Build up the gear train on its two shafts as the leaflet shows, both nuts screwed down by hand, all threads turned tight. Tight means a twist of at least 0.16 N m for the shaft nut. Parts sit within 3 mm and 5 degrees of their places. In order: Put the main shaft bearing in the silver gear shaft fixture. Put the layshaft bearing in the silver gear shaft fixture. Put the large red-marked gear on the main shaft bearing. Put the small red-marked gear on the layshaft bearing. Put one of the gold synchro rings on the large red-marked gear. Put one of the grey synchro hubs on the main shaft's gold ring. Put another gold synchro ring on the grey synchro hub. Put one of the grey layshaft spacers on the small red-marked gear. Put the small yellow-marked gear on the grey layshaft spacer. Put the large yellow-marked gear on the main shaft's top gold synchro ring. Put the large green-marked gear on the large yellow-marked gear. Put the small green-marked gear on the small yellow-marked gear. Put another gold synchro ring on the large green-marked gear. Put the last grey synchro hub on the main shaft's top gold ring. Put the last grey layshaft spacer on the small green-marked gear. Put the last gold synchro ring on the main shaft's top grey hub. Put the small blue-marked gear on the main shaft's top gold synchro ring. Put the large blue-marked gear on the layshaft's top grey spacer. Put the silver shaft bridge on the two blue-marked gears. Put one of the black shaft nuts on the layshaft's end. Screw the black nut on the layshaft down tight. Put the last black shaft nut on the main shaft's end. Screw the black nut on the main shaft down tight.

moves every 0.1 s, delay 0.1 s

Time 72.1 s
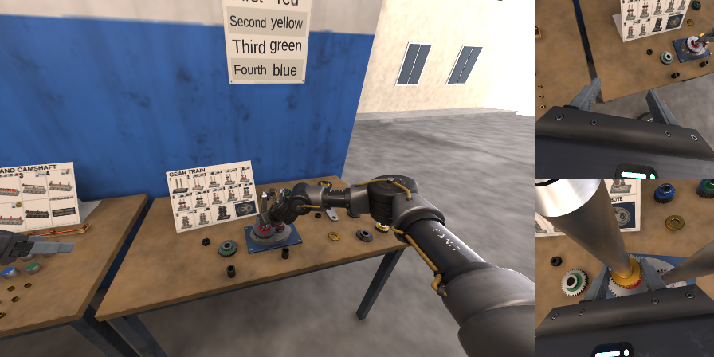C530 R494642402463571560585500552053e575568339 L375587321514577563598500479080e341542223 E489530

R500518501
R499511501
R499505501
hold
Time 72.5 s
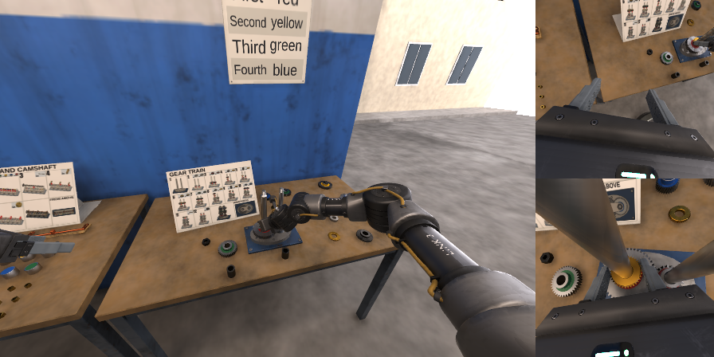C530 R493648402463570561585500552053e574574339 L375587321514577563598500479080e341542223 E489530

hold
hold
R500501501500500500500
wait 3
R500500500
R500500500500500500500
hold
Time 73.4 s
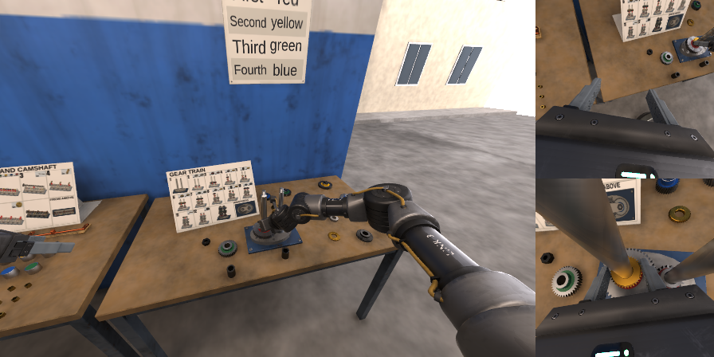C530 R494648402463570561585500552053e574574339 L375587321514577563598500479080e341542223 E489530

hold
R500500500500500500514
hold
hold
hold
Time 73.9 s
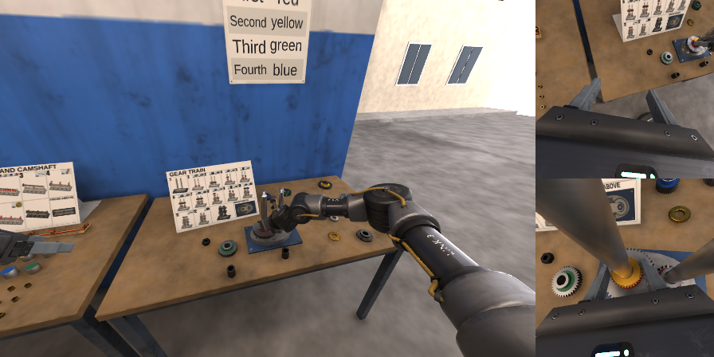C530 R494648401463570561585500552062e574574339 L375587321514577563598500479080e341542223 E489530

R502499498
R509496489499500499500
R519493479499501499500
R533493476
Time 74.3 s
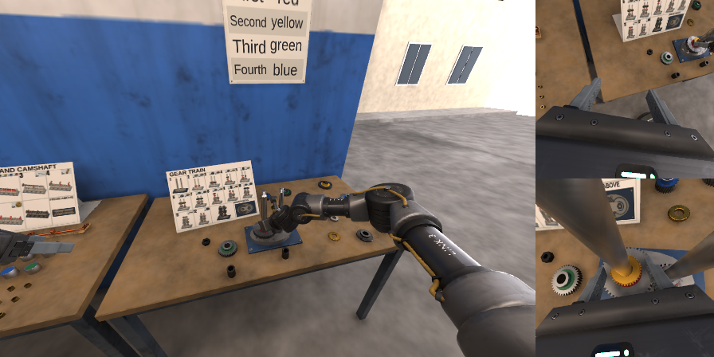C530 R495648399463571560585500552067e576573338 L375587321514577563598500479080e341542223 E489530

R544494479500502500494
R552499487500503500500
R554503495
R555507502500502500505e542498482
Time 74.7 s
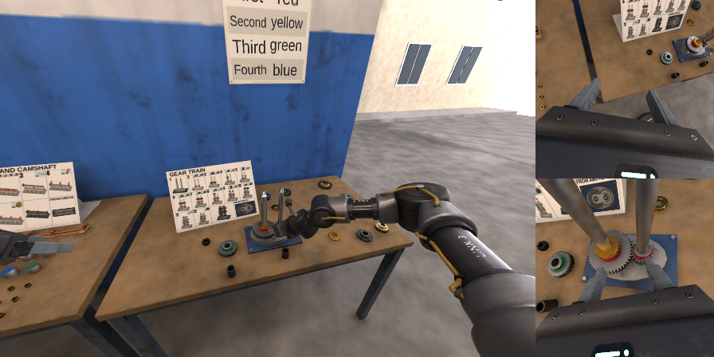C530 R512645391465571561587500550066e593571334 L375587321514577563598500479080e341542223 E489530

R554507505500503500500
R555507506500503500500
R556506506500503500500
R555505506500503500500
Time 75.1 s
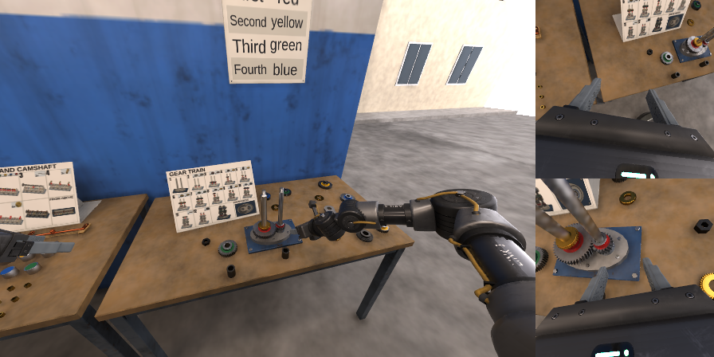C530 R535648393467571563589500546061e611570326 L375587321514577563598500479080e341542223 E489530

R554504507500503500500
R554503507500503500500e525497480
R554502506500503500500e525494479
R555501505500503500500
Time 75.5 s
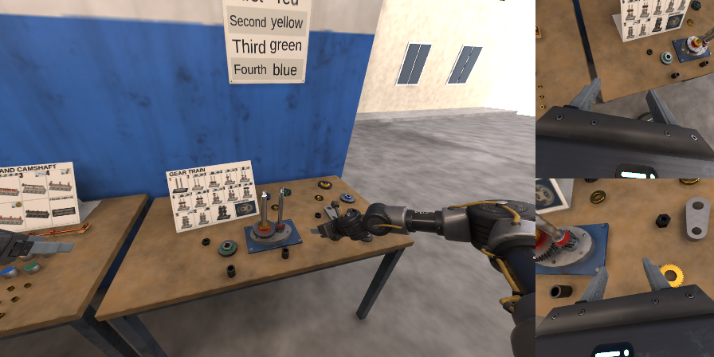C530 R557650395470571564590500543061e623570317 L375587321514577563598500479080e341542223 E489530

R556502505500503500500
R554503506
R552504506500502500500
R553505507500503500500
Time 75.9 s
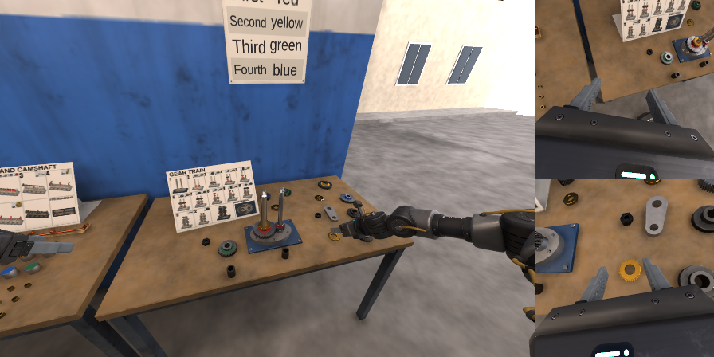C530 R580651398472571565592500539061e632570309 L375587321514577563598500479080e341542223 E489530

R552506507
R550507507
R544508507500501500500
R534508507e499503500
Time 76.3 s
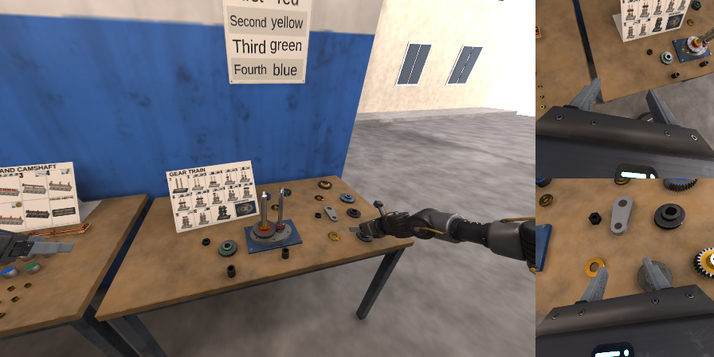C530 R602653401474571565593500537061e636571304 L375587321514577563598500479080e341542223 E489530

R524507505e498503502
R511503503e498501503
hold
hold
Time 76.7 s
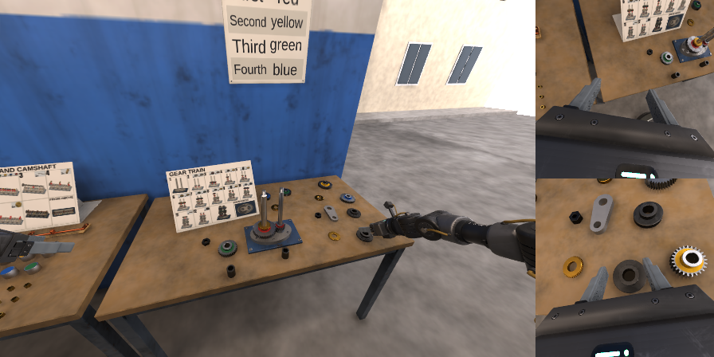C530 R613656403474571566593500536061e635572304 L375587321514577563598500479080e341542223 E489530

hold
R500501500
R501507499
R501514498
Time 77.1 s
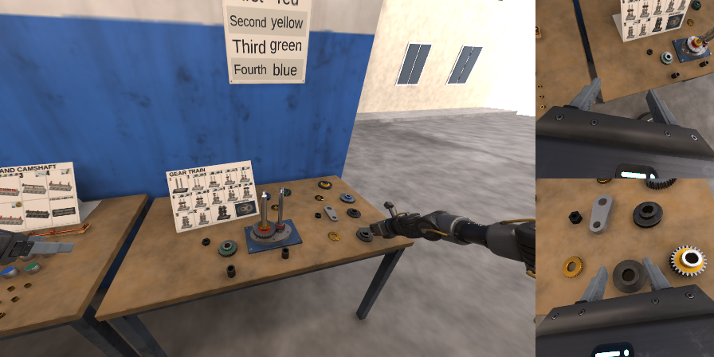C530 R613656403474571566593500536061e635572304 L375587321514577563598500479080e341542223 E489530

R500514499
R500510500
R501508500
R500507500
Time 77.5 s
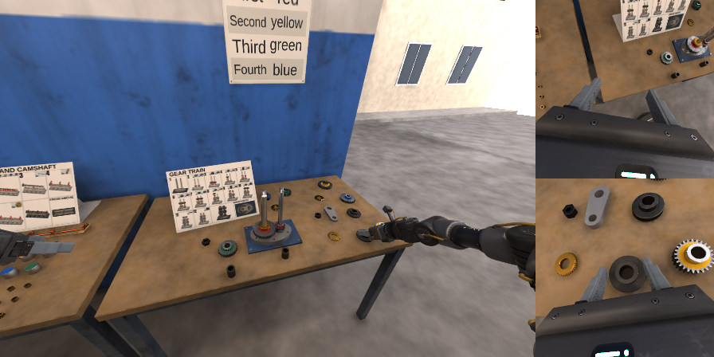C530 R613662402474571566593500536061e634575305 L375587321514577563598500479080e341542223 E489530

R500505500
R500503500
hold
hold
